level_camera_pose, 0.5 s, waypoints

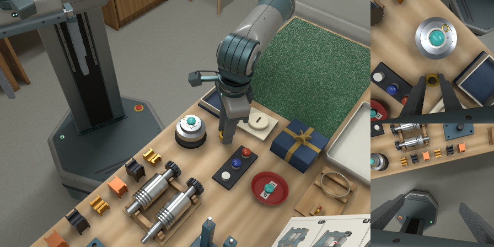R -259 430 451, 0 100 0, -89 0 -47, 128. L 105 675 506, 0 100 0, -16 0 99, 31. Base. Camera 698, 0 78 62, 100 0 0
R435607363500600500411500453128 L526669377500600500484500599031 B500500500

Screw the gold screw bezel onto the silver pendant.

L524653377500600500476499597000
